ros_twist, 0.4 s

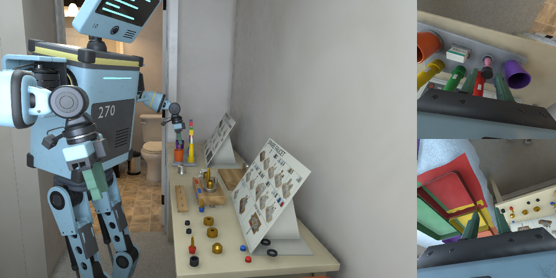R 344 -423 1045, 24 9 -97, -34 94 0, 33. L 75 662 898, 16 8 -98, -45 89 0, 39. Base. Camera 761 -937 1317, -29 93 -22, 95 31 4

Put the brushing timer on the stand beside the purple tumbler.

right_twist: {linear: {x: 0.000, y: 0.000, z: 0.000}, angular: {x: 0.00, y: 0.00, z: 0.00}}
right_gripper: {position: 0.033}
left_twist: {linear: {x: -0.082, y: 0.001, z: 0.171}, angular: {x: 0.00, y: 0.00, z: 0.01}}
left_gripper: {position: 0.090}
cmd_vel: {linear: {x: 0.000, y: 0.000}, angular: {z: 0.000}}
